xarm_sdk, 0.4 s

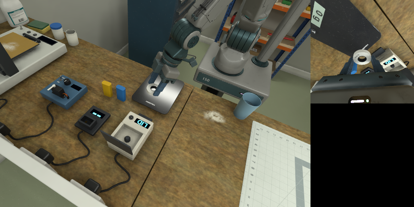R 454 -228 100, 24 -25 -94, 71 70 0, 53. Camera 888 -57 573, -60 -21 -77, -45 89 10
arm.set_servo_cartesian([453.7, -228.2, 100.5, -179.8, 20.2, 134.6])
arm.set_gripper_position(413)

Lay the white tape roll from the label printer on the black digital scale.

arm.set_servo_cartesian([400.0, -231.1, 65.9, -179.6, 19.9, 134.6])
arm.set_gripper_position(367)
